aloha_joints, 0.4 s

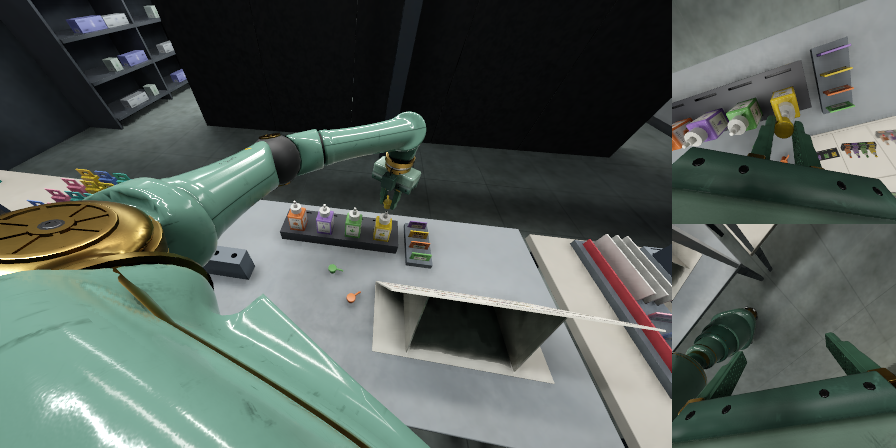R joints 109 13 67 106 23 131 8, 200 -583 439, 0 0 -100, 0 -100 0, 110. L joints 75 30 -71 67 108 -114 72, 571 234 189, -1 1 -100, 0 -100 -1, 24. Torso joints 401. Base. Head 39 49. Camera 106 50 636, 51 42 -75, 63 -77 0
[1.311, 0.515, -1.236, 1.172, 1.886, -1.982, 1.251, 0.22, 1.903, 0.227, 1.175, 1.845, 0.399, 2.281, 0.147, 1.00, 0.401, 0.000, 0.000, 0.000, 0.686, 0.851]

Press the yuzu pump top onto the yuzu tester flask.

[1.289, 0.521, -1.235, 1.188, 1.863, -1.952, 1.253, 0.00, 1.903, 0.227, 1.174, 1.845, 0.399, 2.281, 0.147, 1.00, 0.401, 0.000, 0.000, 0.000, 0.685, 0.850]
